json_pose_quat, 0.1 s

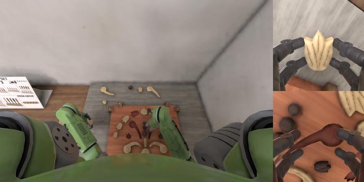R 250 -123 76, 0 0 -100, 55 -83 0, 55, tips 18 -35 147, 18 36 146, -18 36 146, -18 -35 147. L 259 348 75, 0 0 -100, 88 48 0, 41, tips 19 28 146, 18 -28 146, -18 -26 146, -18 26 146. Base. Head 0 60. Camera 95 0 835, 50 0 -87, 0 -100 0
{"right": {"position": [0.250, -0.123, 0.076], "rotation": [0.000, -0.958, -0.288, -0.001], "gripper": 0.055, "thumb": [0.018, -0.035, 0.147], "index": [0.018, 0.036, 0.146], "middle": [-0.018, 0.036, 0.146], "ring": [-0.018, -0.035, 0.147]}, "left": {"position": [0.259, 0.348, 0.075], "rotation": [0.001, 0.511, 0.859, 0.001], "gripper": 0.041, "thumb": [0.019, 0.028, 0.146], "index": [0.018, -0.028, 0.146], "middle": [-0.018, -0.026, 0.146], "ring": [-0.018, 0.026, 0.146]}, "base": [0.000, 0.000, 0.000], "head": [-0.001, 1.052]}

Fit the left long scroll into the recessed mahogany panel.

{"right": {"position": [0.268, -0.123, 0.076], "rotation": [0.000, -0.974, -0.225, -0.001], "index": [0.018, 0.035, 0.146], "middle": [-0.018, 0.036, 0.147]}, "left": {"position": [0.272, 0.335, 0.076], "rotation": [0.001, 0.513, 0.858, 0.000], "gripper": 0.026, "thumb": [0.019, 0.012, 0.141], "index": [0.018, -0.004, 0.138], "middle": [-0.018, -0.006, 0.139], "ring": [-0.018, 0.006, 0.140]}}
